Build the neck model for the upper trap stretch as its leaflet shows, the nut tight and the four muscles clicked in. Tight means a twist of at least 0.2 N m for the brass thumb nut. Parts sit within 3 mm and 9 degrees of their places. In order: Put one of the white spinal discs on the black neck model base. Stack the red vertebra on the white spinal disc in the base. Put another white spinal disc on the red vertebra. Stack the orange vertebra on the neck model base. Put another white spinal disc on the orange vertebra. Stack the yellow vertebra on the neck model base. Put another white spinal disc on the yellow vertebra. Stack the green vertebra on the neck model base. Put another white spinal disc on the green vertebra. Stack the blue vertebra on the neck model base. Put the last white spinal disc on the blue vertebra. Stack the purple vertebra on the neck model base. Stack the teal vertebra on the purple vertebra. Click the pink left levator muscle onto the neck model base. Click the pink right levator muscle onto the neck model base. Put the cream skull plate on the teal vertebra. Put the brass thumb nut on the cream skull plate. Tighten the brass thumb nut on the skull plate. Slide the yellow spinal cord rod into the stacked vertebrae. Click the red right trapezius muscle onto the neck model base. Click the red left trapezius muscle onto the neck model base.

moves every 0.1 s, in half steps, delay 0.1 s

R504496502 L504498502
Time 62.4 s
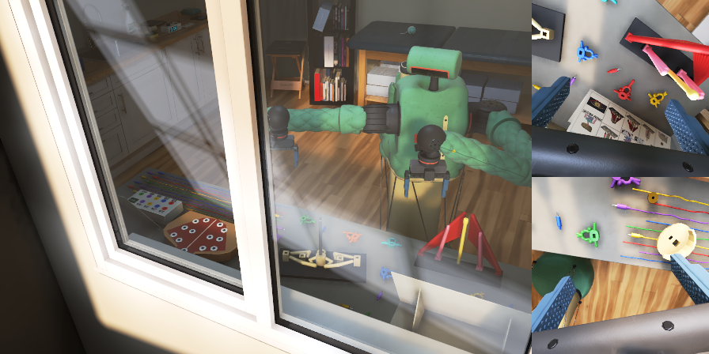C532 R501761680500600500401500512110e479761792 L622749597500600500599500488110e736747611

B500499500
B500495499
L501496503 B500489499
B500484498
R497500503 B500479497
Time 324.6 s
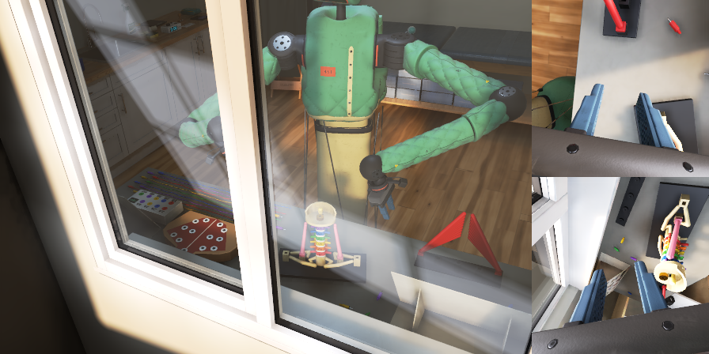C532 R475730596539585466498538592034e407734721 L599777610534594507452523416038e695685638

L599574495473444483500e529532522
L596574487471448487500e528530521
L592574487473454487500
L578560489478464490500
L554548498487478494500
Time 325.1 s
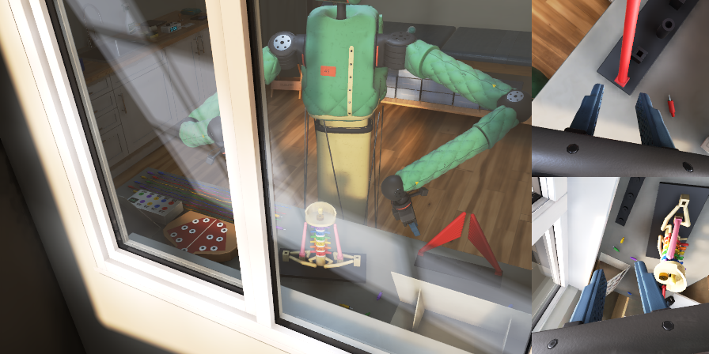C532 R476731596539585466498538592034e407734722 L621795608543590503495506400038e706692646

L534536502493490497500
L514518504
hold
hold
hold
hold
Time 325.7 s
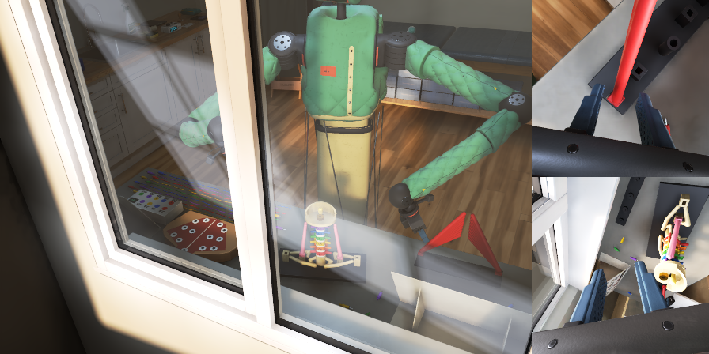C532 R476730596539585466498538592034e407733721 L630803607546589502505500400038e709696649

hold
L499496502
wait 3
L504512502
L508530502499500502500
L513544501499502502500
L513548500497502501500
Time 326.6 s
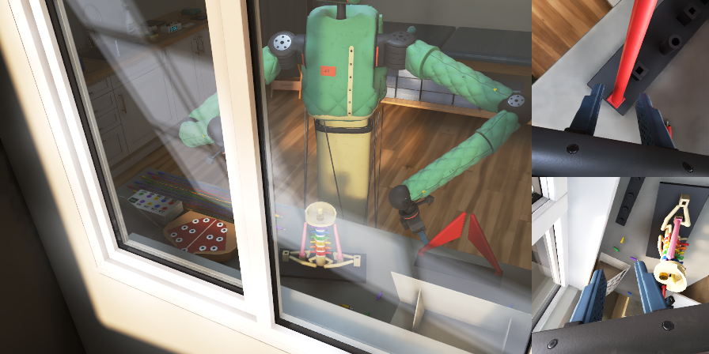C532 R475730596539585466498538592034e407733721 L630805607546589502505500400038e709697649

L513544501e484518492
L510538502
L506526501
L504518502
hold
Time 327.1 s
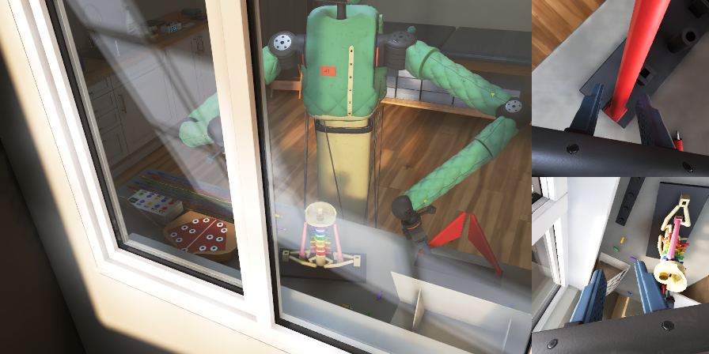C532 R476730596539585466498538592034e407733721 L633817607545589501504499400038e708701649

L501500503
L501498503499502502462
hold
L501496503500500500500
hold
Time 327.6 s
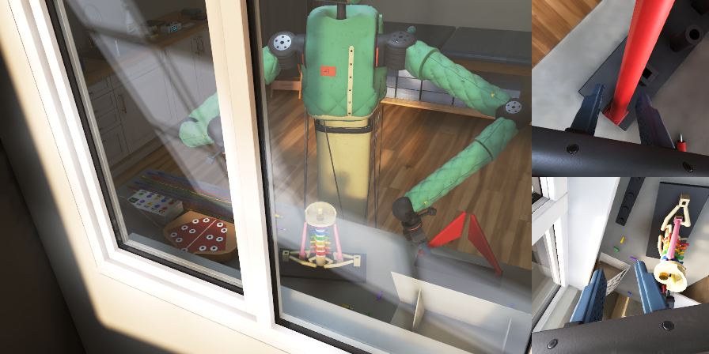C532 R476730596539585466498538592034e407733721 L633819607544590500503498400028e708702649

hold
hold
L500494500
L500480500
L499464502
L499450502
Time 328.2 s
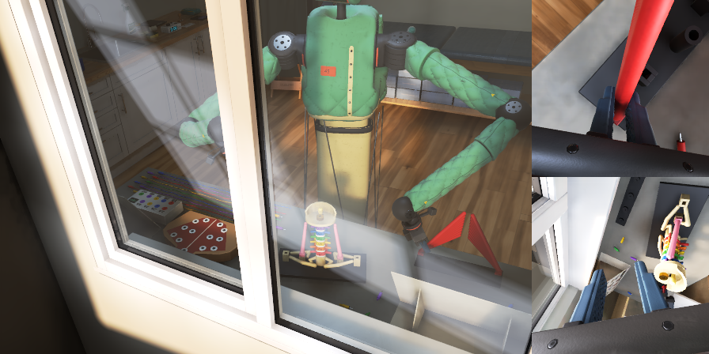C532 R476730596539585466498538592034e407734721 L633818607545590501504499400013e708702649

L501448503
L501466503
L502484501
hold
hold
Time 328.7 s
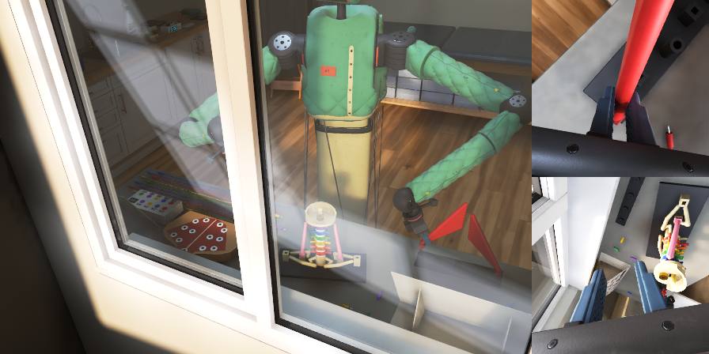C532 R476730596539585466498538592034e407733721 L633809607544590500504499400013e711698651

L480486506
L456474515499496497500e463502474
L425470534498492495500e444508463
L407472554497488492500e428514456
L397474571497486492500e418520453
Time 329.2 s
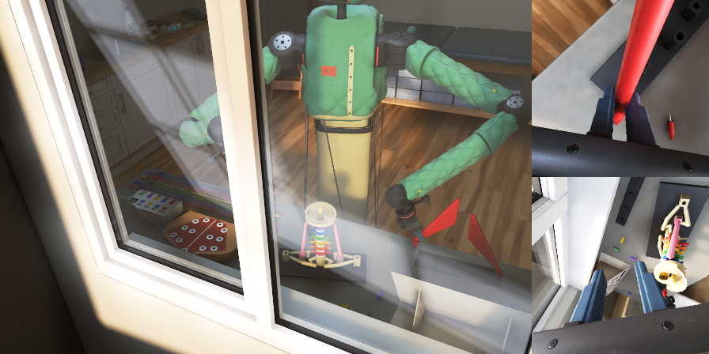C532 R476730596539586466498538592034e407733722 L625805610546589501507498400013e706698647

L400474579497486492500e416524457
L400476584497484492500e413528460
L399478586495484491500e406530461
L400480579497486492500e402530464
L398480578499486493500e388504457
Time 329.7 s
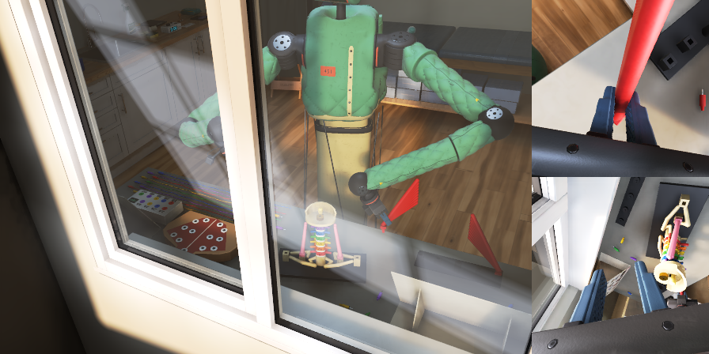C532 R475730596539585466498538592034e407733721 L598799630552586504520493402013e686703637

L397482576498486495500e373486455
L391480569500488496500e362474456
L386484556502490496500e365492469
L377484542501492498500e362486474
L374490526502494501500e359482481
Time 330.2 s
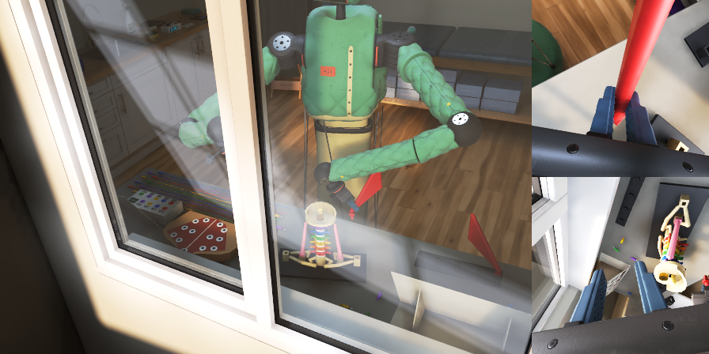C532 R475731596539585466498538592034e407734721 L572795646555583508529490405013e654701626

L374492506503494503500e367494492
L373496488505496504500e385514502
L377502474505498504500e395526509
L383508457504498506500e399526513
L388518442505500509500e404530517
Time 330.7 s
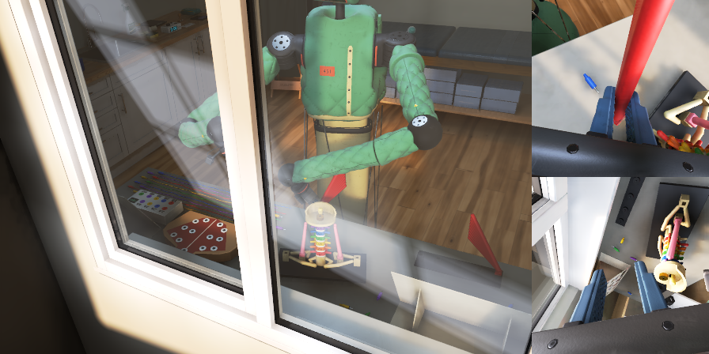C532 R475731596539585466498538592034e407733721 L535794648554583514534493406013e622701625

L401526428505500509500e405526520
L411532417505502509500
L432530414501502507500
L454530419499502506500
L476526436
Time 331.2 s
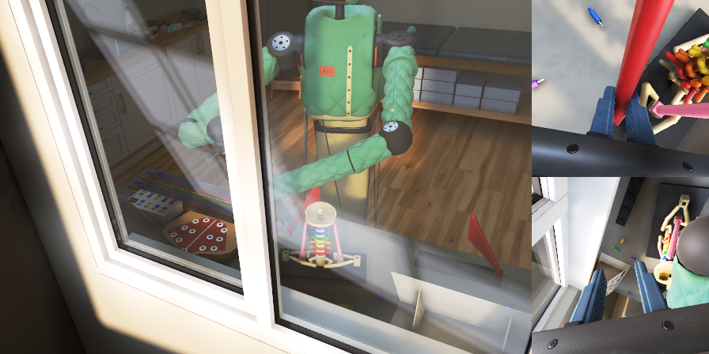C532 R475731596539585466498538592034e407733721 L511800632549585518535500406013e600707629

L494522455
L505512476
hold
hold
hold
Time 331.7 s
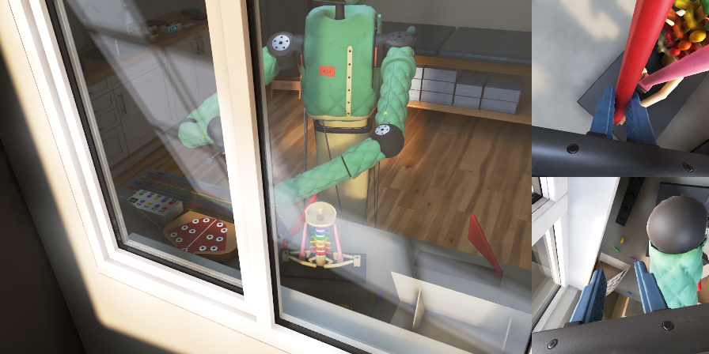C532 R475730596539585466498538592034e407733721 L506806619548586517534500406013e596710631

hold
hold
L504498500
L506498501
hold
hold
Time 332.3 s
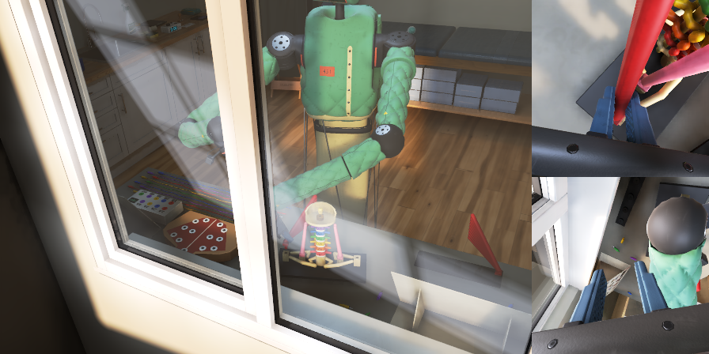C532 R475731596539585466498538592034e407733721 L506807619548586517534500406013e596710631

hold
L500498496502500501500
L500502491
L501504489e473508510
L502502492
L501502494
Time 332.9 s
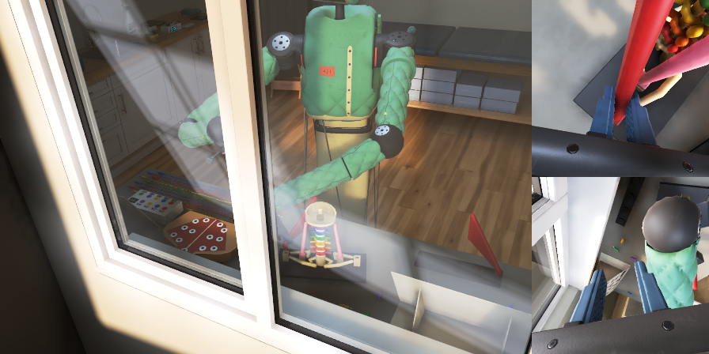C532 R475731596539585466498538592034e407733721 L506808617547586518534501406013e595710631

L501506498
L502508501
L503508503
hold
hold
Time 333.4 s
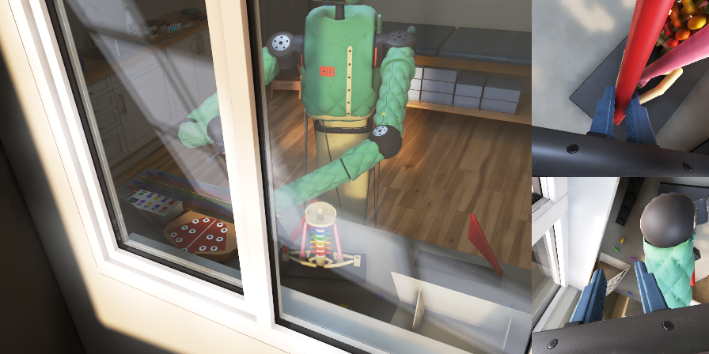C532 R475730596539585466498538592034e407733721 L506810616547586518534501406013e594711632

hold
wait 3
L504504502
L504514502
L503518503
L503516503
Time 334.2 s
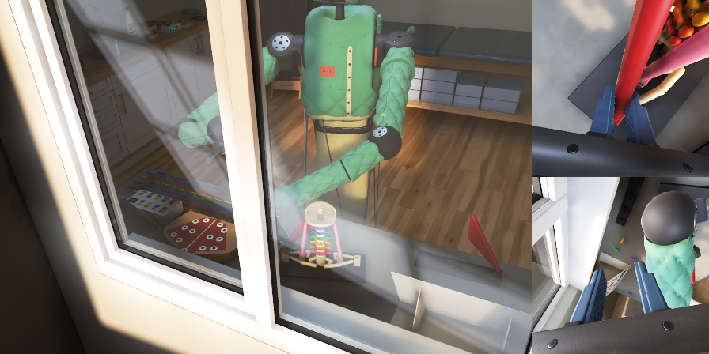C532 R475730596539585466498538592034e407733721 L506812616547586518534501406013e594712632

L503512503
L503508503
hold
hold
hold
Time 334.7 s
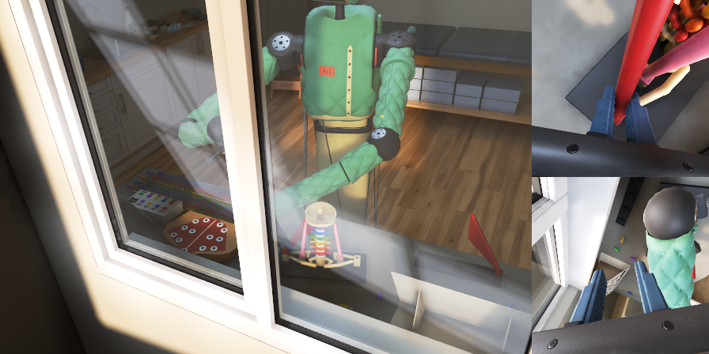C532 R475730596539585466498538592034e407733721 L506815616547587517534500406013e593714633

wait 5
L504500502
L504496502
hold
hold
hold
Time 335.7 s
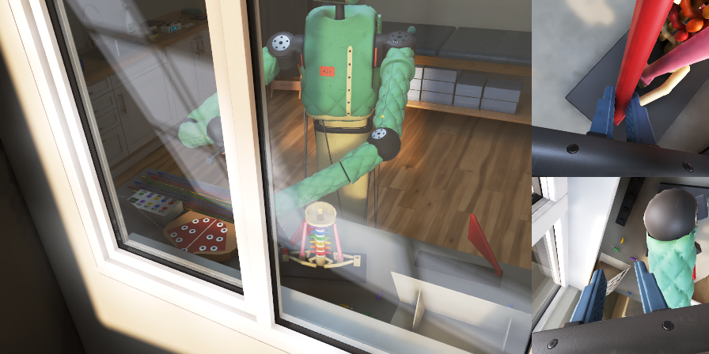C532 R475731596539585466498538592034e407733721 L506815616547587517534500406013e594714633

hold
hold
hold
hold
hold
hold
hold
hold
L502494501
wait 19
L504496502500500500500
hold
hold
hold
L504496502500500500515
hold
hold
hold
hold
hold
hold
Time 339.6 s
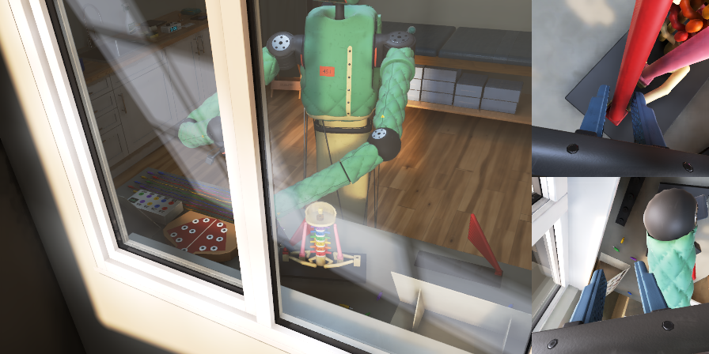C532 R475730596539585466498538592034e407733721 L506815616547587517534500406028e594714633

hold
L497492501
L491480500503500499500
L488468497
L489468495
L493472490
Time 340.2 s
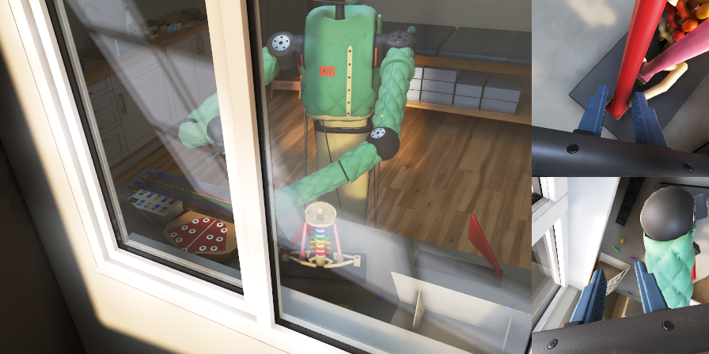C532 R475731596539585466498538592034e407733721 L504811616547586518534501406028e592713633

L498476486
L503478479
L508482477
L512484475
L514484469
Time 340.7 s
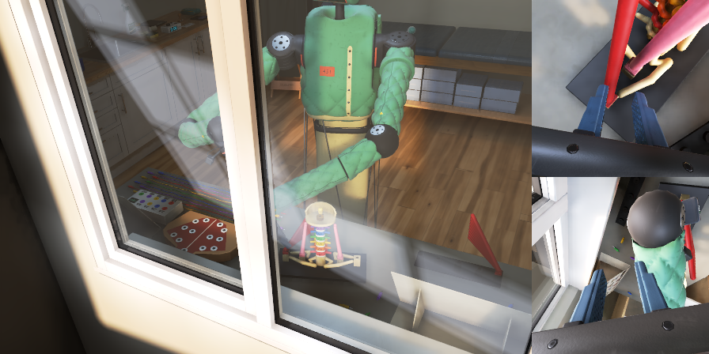C532 R475730596539585466498538592034e407733721 L503806612547586518534501406028e592710633

L518482460501502503509e486494502
L527480446503508503500
L540476432506512505500
L555474419509518509500
L574474411511522514500e536488488
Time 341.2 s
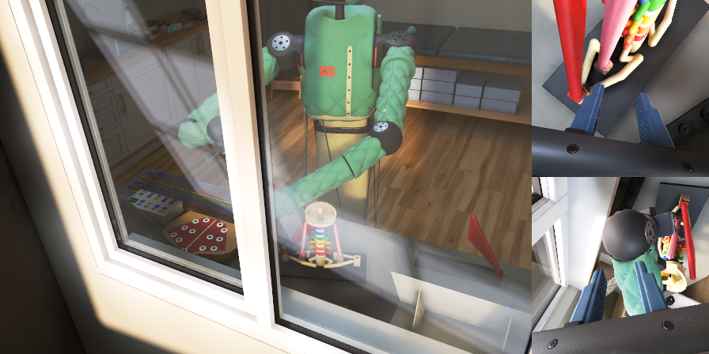C532 R475731596539585466498538592034e407733721 L509802599546587518529504405037e595707631

L592476419511526520500e568486481
L608480433511528525500e595490480
L618482449510528527500e618492484
L626486461509530528500e628498490
L624488474508532530500e631502498
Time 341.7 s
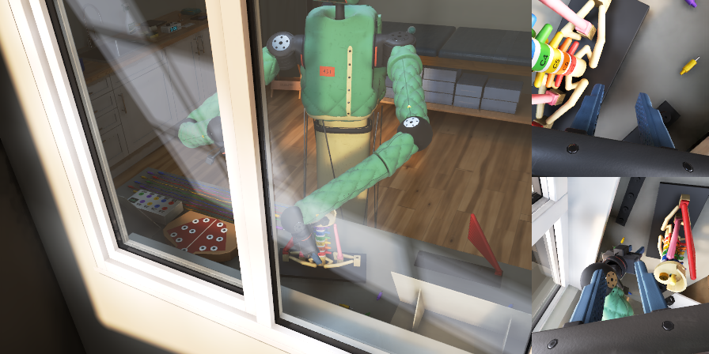C532 R475730596539585466498538592034e407733721 L533797579534592518505517402037e621700625

L629490478506534529500e634502506
L627492483506534529500e630504514
L623494486505534528500e624506522
L630494485504534530500e624506528
L628494489502534529500
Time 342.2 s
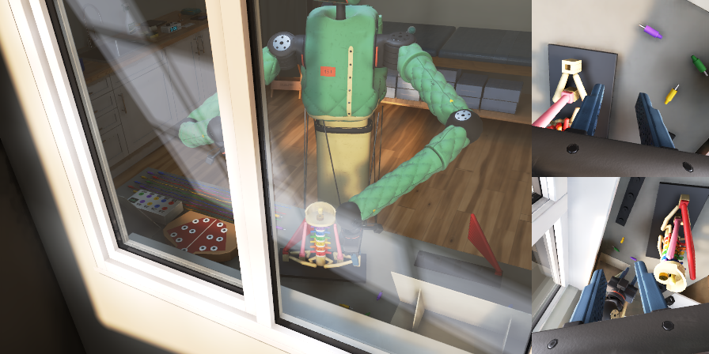C532 R475731596539585466498538592034e407734722 L566795573514598515470519407037e661698627

L630496490501534527500
L627498492500534524500e597508542
L630498490498534523500
L632500490496532522500
L630504494495530515500e574506545
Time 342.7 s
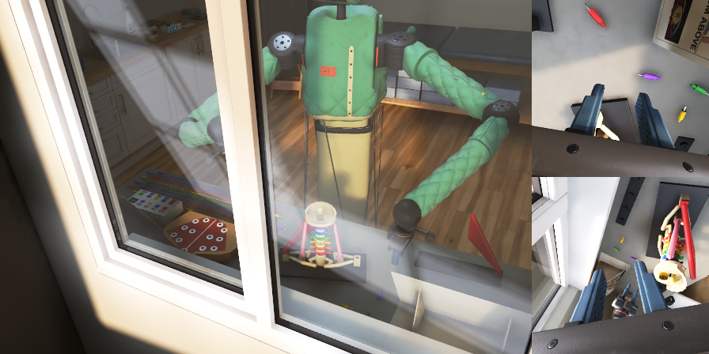C532 R475730596539585466498538592034e407733722 L600795570495599514439508421037e695698640

L632502495496530509500e561498539
L630502496497528505500e551500537
L633506497498524504500e547506537
L631506503497514501500e545500536
L633506508e543498535
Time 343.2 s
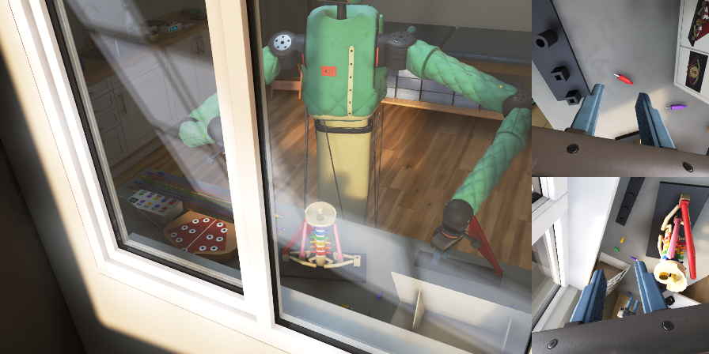C532 R476730596539585466498538592034e407733722 L631796568489598514422500438037e715697654

L631504512499502497500e541496536
L631504521
L624504533
L619506544
L605508550
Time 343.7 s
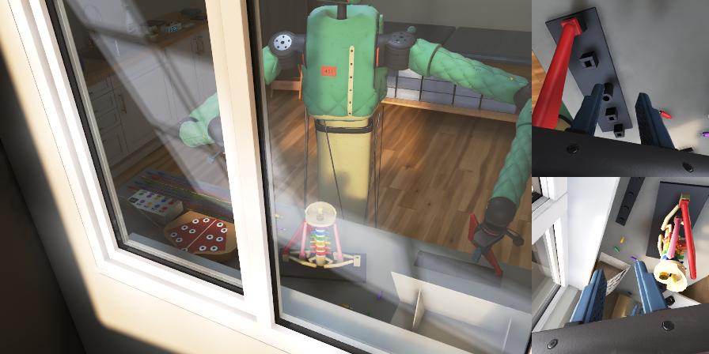C532 R476730596539586466498538592034e407734721 L669799572490599513419499442037e731694668

L581510544e527492532
L549516532e508500510
L522518519501500498500
L507512510
hold
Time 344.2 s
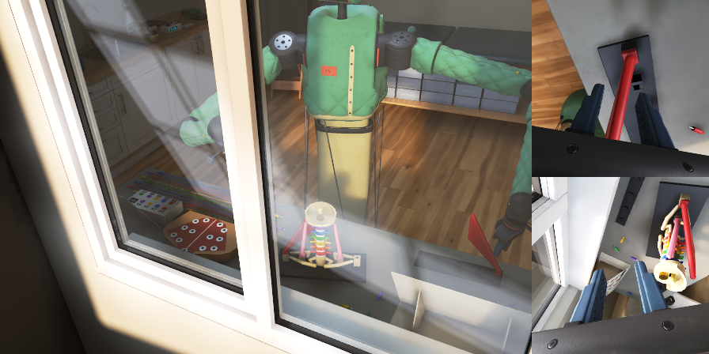C532 R476730596539585466498538592034e407734722 L687802581490599513419500442037e740693679

hold
hold
hold
L498496504
L494496504
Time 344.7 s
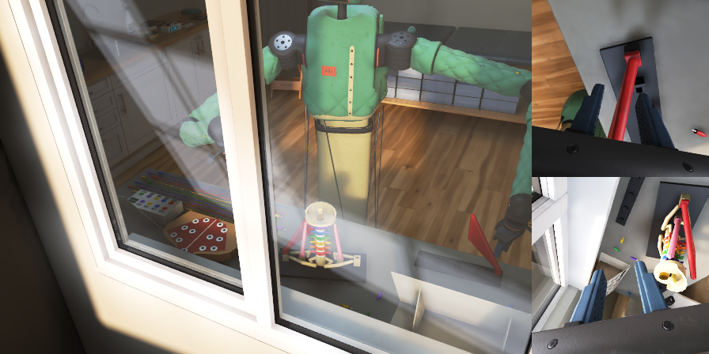C532 R476730596539586466498538592034e407734721 L688804582490599514419500442037e740693679

L494494504
L494494504
hold
hold
hold
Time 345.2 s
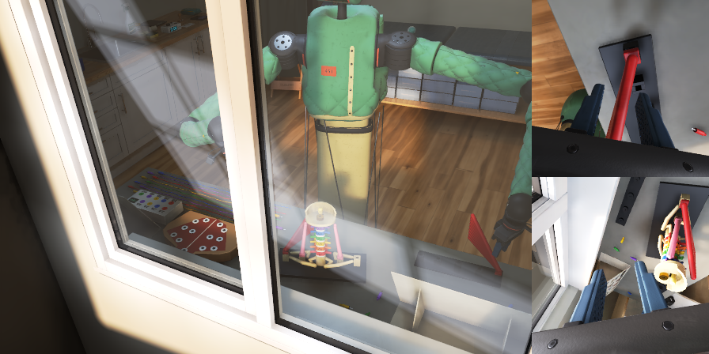C532 R476730596539586466498538592034e407734721 L687804582491599514419500442037e740693679

L498512499
L496528494498502499500
L493542492497504501500
L493546492496504500500
L495544497
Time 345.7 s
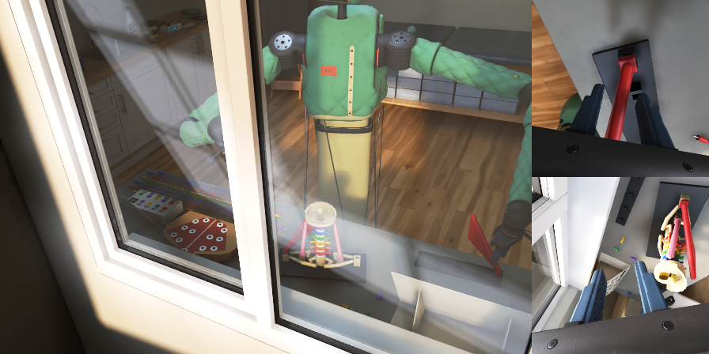C532 R476730596539586466498538592034e407734721 L686811580490599513418499443037e738696677

L496534500
L497524503
L498516504
L499506502
hold
